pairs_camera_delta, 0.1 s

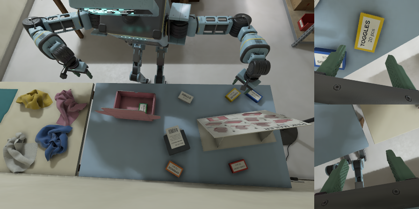R -438 -174 973, 6 33 94, -98 -17 12, 70. L 489 -101 949, 6 34 94, -64 -71 30, 74. Base. Camera 980, -6 -34 -94

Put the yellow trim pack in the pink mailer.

R: position x=+0 y=+0 z=+0 | L: position x=-2 y=+5 z=+6 rotation rx=+0.0 ry=+0.0 rz=-0.1
